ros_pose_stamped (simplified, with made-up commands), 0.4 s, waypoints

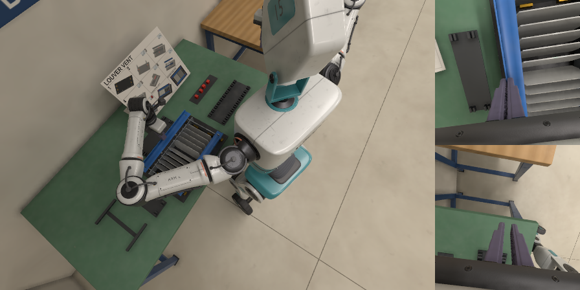R 439 -370 155, 0 -1 -100, -96 -27 1, 13. L 414 347 104, 0 0 -100, -96 -27 0, 2. Base. Camera -96 371 929, 33 -21 -92, -67 -74 -7
right_pose: {position: {x: 0.4385, y: -0.3702, z: 0.1550}, orientation: {x: 0.798, y: -0.603, z: 0.001, w: 0.004}}
right_gripper: {position: 0.0132}
left_pose: {position: {x: 0.4136, y: 0.3469, z: 0.1044}, orientation: {x: -0.796, y: 0.606, z: 0.002, w: 0.000}}
left_gripper: {position: 0.0023}
base: {forward: 0.0000, left: 0.0000, turn_left: 0.000}

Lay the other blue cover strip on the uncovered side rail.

right_pose: {position: {x: 0.4383, y: -0.3701, z: 0.1552}, orientation: {x: 0.799, y: -0.601, z: 0.002, w: 0.000}}
left_pose: {position: {x: 0.4147, y: 0.3426, z: 0.0891}, orientation: {x: -0.796, y: 0.605, z: -0.001, w: -0.001}}
left_gripper: {position: 0.0003}
